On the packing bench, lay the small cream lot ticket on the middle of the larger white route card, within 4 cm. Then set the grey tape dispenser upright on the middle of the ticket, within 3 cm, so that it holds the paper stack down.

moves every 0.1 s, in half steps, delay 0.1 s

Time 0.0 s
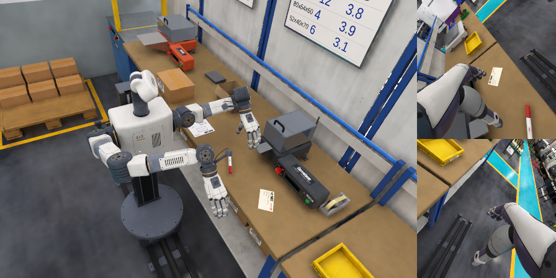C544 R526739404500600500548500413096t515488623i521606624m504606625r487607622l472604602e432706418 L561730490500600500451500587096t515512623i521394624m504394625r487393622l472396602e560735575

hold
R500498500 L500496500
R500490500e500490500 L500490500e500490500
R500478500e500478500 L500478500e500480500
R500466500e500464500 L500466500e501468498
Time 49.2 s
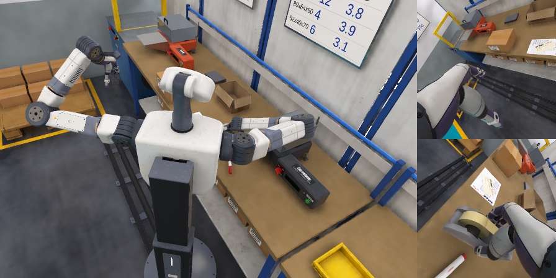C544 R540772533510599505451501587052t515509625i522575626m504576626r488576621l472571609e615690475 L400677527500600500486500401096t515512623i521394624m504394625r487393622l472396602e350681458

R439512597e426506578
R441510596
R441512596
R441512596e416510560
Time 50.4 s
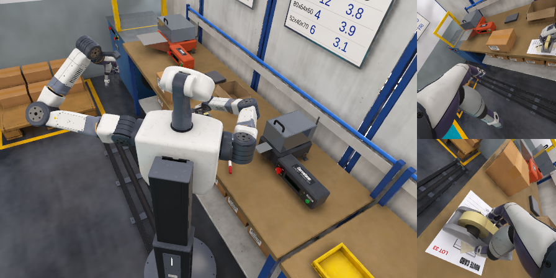C544 R504784590509599505451501587052t515509625i522575626m504576626r488576621l472571609e560701509 L400677527500600500486500401096t515512623i521394624m504394625r487393622l472396602e350681459

R494534519
R502520506
hold
R502500499
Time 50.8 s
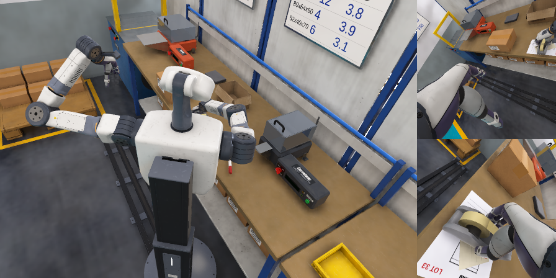C544 R502791595509599505451500587052t514509624i522575625m504576626r487576622l472571609e550709508 L400677527500600500486500401096t515512623i521394624m504394625r487393622l472396602e350681459

hold
Rt502541490i498478494m500487496r501494499
R502502499t501527496i498486497m500492498r501496499
Rt500507500i500497500m500498500r500499500
Rt500499500i501502500m500502500r500502500l500502500
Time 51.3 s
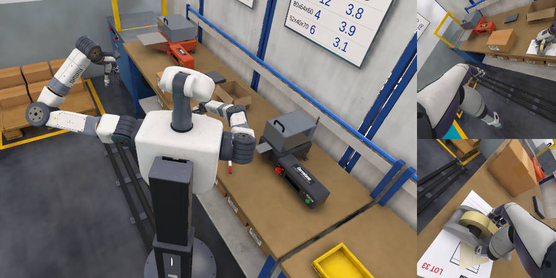C544 R502791595509599505451500587052t515509624i521576625m504576626r488576622l472571609e550709508 L400677526500600500486500401096t515512623i521394624m504394625r487393622l472396602e350681459

R502504499t500497500i501503500m500504500r500504500l500504500
Rt500495500i501507500m500507500r500507500l500509500
R500502500t500499500i500506500l500512500
Rt500495500i499511500m500510500r500511500l501513500
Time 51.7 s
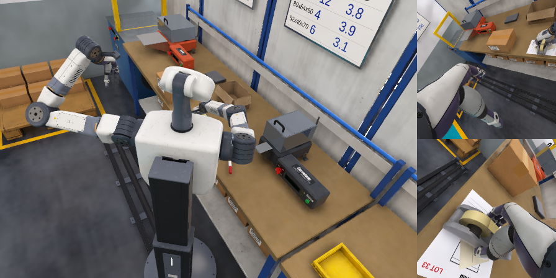C544 R503791595509599505451500587060t515505625i522580626m504581626r488580622l472576609e550710508 L400677526500600500486500401096t515512623i521394624m504394625r487393622l472396602e350681459

Rt500490500i499516500m500516499r500516500l501516497
R500500500
Rl500508497
R500488500t500499500
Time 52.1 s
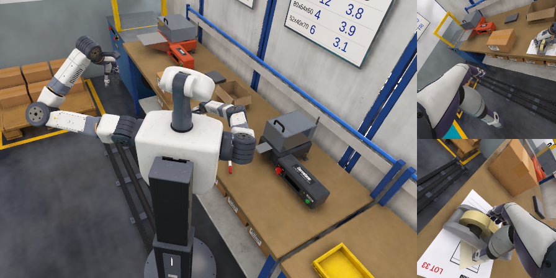C544 R502791595509599505451500587087t515495625i521597626m504597625r488597622l473595607e550710508 L400677526500600500486500401096t515512623i521394624m504394625r487393622l472396602e350681459

R500452500t500501500
R502418499e542436515
R504404494
R508410482t500498500i500502500m500502500r500502500l500502499
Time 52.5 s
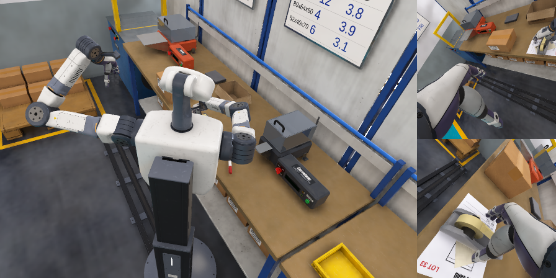C544 R503783595509599506451500587089t515495625i521599626m504599625r488599622l472598605e554704509 L400677526500600500486500401096t515512623i521394624m504394625r487393622l472396602e350681459

R516426462
R526446444t500497500i500503500m500503500r500504500l500503498e575438490
R535460426
R540468415t500497499i500503499m500503500r500504500l500503498
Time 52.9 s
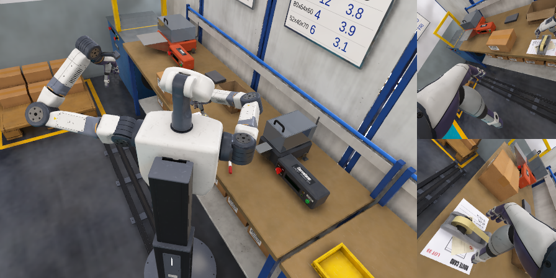C544 R505768589510599506451499587094t515493624i521601625m504601625r488601622l472600605e567690509 L400677526500600500486500401096t515512623i521394624m504394625r487393622l472396602e350681459

R539470409l499504498
R539470409t500496499i500503499m500504500r500503500l499506497
R537470410e573468461
R533476422
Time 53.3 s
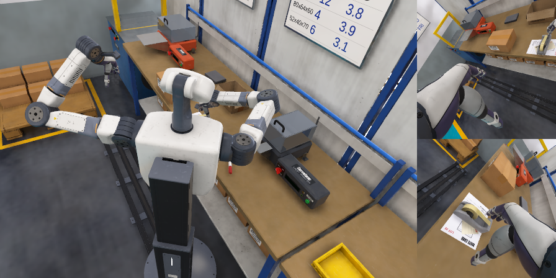C544 R513761571509599506451499587096t515489623i521605624m504604625r487606622l472602603e584682503 L400677526500600500486500401096t515512623i521394624m504394625r487393622l472396602e350681458

R521488452
hold
R500500500
hold
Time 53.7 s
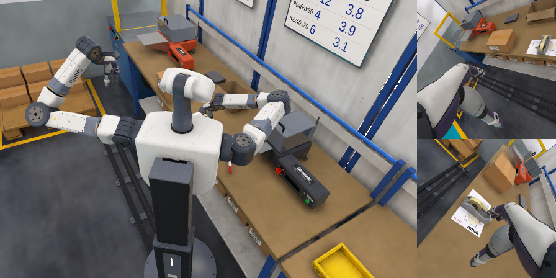C544 R518758560509599506451499587096t515488623i521606624m504606625r487607622l472605602e593679497 L400676526500600500486500401096t515512623i521394624m504394625r487393622l472396602e350681458

hold
hold
R500500500
hold
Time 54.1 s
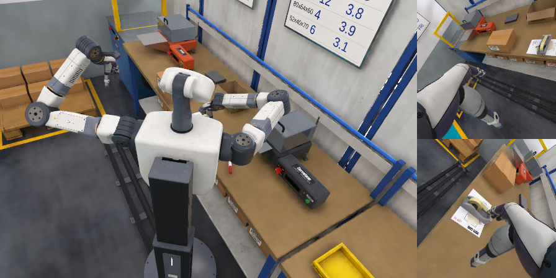C544 R518758560509599505451500587096t515488623i521606624m504606625r487607622l472605602e592679498 L400677526500600500486500401096t515512623i521394624m504394625r487393622l472396602e350681458

hold
hold
hold
hold
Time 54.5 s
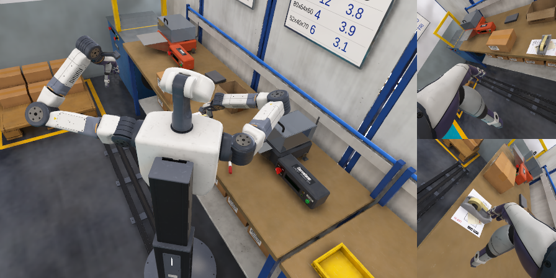C544 R518758561509599505451500587096t515488623i521606624m504606625r487607622l472605602e592679498 L400677526500600500486500401096t515512623i521394624m504394625r487393622l472396602e350681458

hold
hold
hold
hold
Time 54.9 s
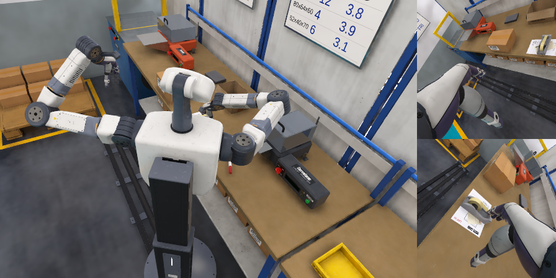C544 R518758560509599505451500587096t515488623i521606624m504606625r487607622l472605602e592679498 L400677526500600500486500401096t515512623i521394624m504394625r487393622l472396602e350681458

hold
hold
hold
hold
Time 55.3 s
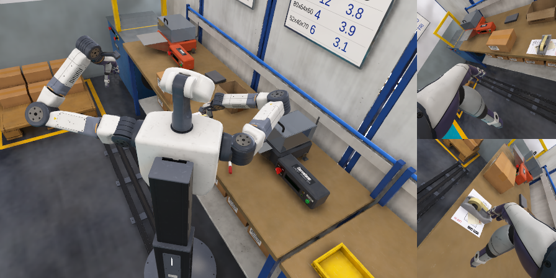C544 R518758560509599505451500587096t515488623i521606624m504606625r487607622l472605602e592679498 L400677526500600500486500401096t515512623i521394624m504394625r487393622l472396602e350681458

done
